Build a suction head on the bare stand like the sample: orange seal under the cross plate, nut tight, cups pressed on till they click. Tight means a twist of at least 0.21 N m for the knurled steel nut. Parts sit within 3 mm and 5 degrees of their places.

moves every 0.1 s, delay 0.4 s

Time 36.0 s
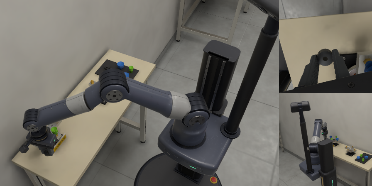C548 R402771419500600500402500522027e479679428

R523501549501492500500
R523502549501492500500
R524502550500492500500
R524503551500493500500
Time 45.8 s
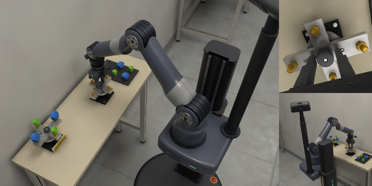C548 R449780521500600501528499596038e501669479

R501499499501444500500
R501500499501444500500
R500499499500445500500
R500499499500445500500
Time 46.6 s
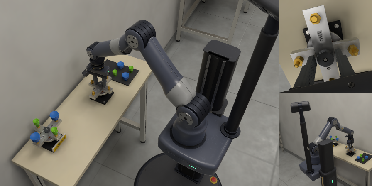C548 R449780521500600501402500518038e501669479

hold
R501499499500500500500
R501499500500501500462
hold
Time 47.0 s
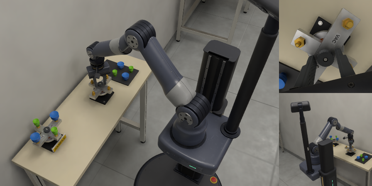C548 R449780521501600501409501459038e501669479

R500500499500500500500
hold
hold
hold
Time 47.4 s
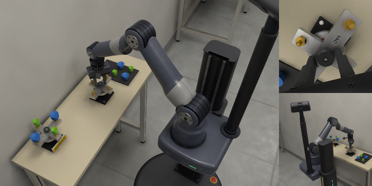C548 R449780521501600501409501459029e501669479

R501500499500512500500
R501500499500535500500
R501500499500550500500
R501500499500555500500
R501500499500556500500
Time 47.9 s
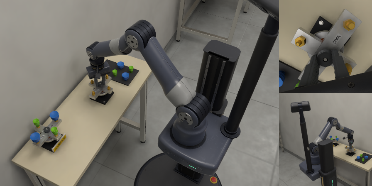C548 R449780521501600501408501461026e501669479

R501500499500556500500
R501499499500555500500
R500499499500555501500
R500499499500555501500
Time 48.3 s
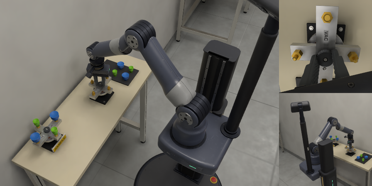C548 R449780521501600501406500533026e501669479

R500499499500555500500
R500499500500555500500
R500499500500555501500
R500499500500556500500
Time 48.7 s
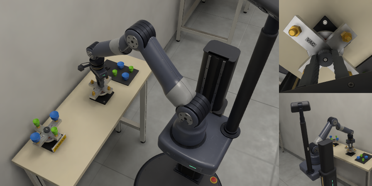C548 R449780521501600501462499592026e501669479

R500499500500556500500
R500499500501556500500
R500499500501556500500
R500499500500555500500
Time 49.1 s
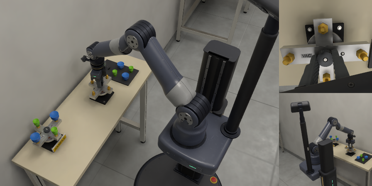C548 R449780521501600501542499591026e501669479

R501499500500555500500
R501499500501556500500
R501499500501555500500
R501499500500555500500
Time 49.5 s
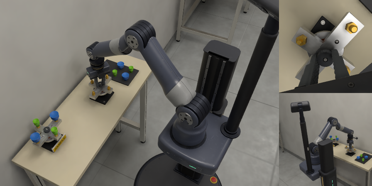C548 R449780521501600501596499529026e501669479

R501499500500556500500
R501499500501556500500
R501499500501555500500
R501499500500555500500
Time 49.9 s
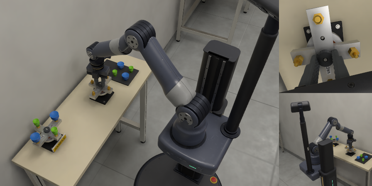C548 R449780521501600501586500449026e501669479

R501499500500555500500
R501499500500543500500
R501499500500521500500
hold
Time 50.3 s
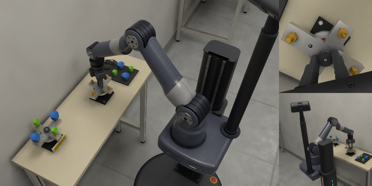C548 R449780521500600501520501402026e501669479

hold
R501499499500499500512
hold
R501499499
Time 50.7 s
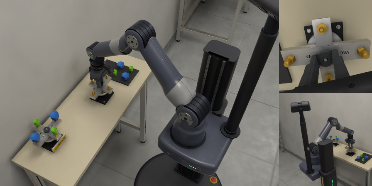C548 R449780521500600501470501405026e501669479

hold
hold
R501500499500496500500
R501500499500490500500
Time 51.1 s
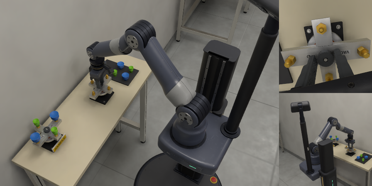C548 R449780521500600501470501404038e501669479

R500500500501472500500
R500500500501454500500
R500500499500446500500
R501499499500444500500
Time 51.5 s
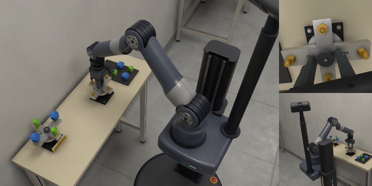C548 R449780521500600501477501403038e501669479

R501499499500445500500
R501499499500444500500
R500499499500445500500
R500499499500445500500
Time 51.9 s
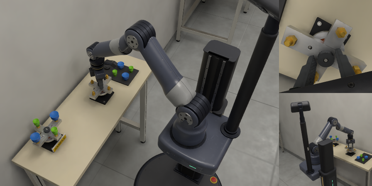C548 R449780521500600501550501413038e501669479

R500500499500445500500
R501500499500445500500
R501499500500444500500
R501499500500444500500
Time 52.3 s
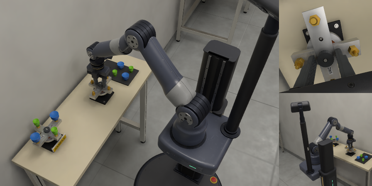C548 R449780521500600501598500479038e501669479

R500500499501445500500
R500500499501445500500
R501499499500445500500
R501499499500444500500
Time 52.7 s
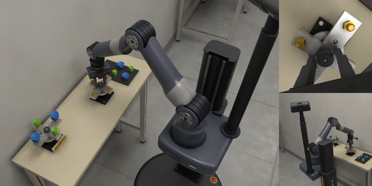C548 R449780521500600501581499558038e501669479

R500499499500445500500
R500499499500444500500
R501500500500446500500
R501500500501445500500
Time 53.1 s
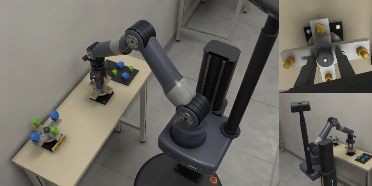C548 R449780521500600501512499599038e501669479

R501499499501444500500
R500499499500445500500
R500499499500445500500
R501500499500444500500
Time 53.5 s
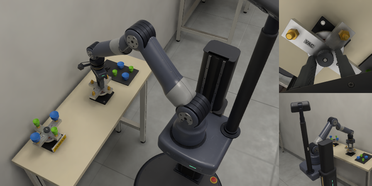C548 R449780521500600501433500575038e501669479

R501499499500445500500
R501499499500449500500
R500499499501469500500
R500500499501488500500
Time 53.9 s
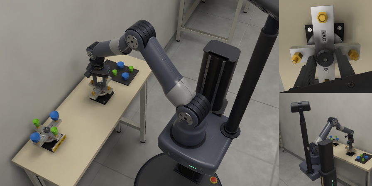C548 R449780521500600501400500501038e501669479

hold
R501499500500500500462
hold
hold
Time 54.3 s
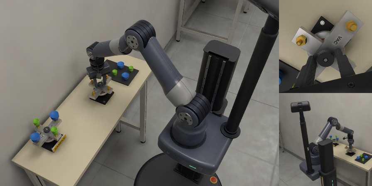C548 R449780521501600501412501453038e501669479

hold
hold
hold
hold
hold
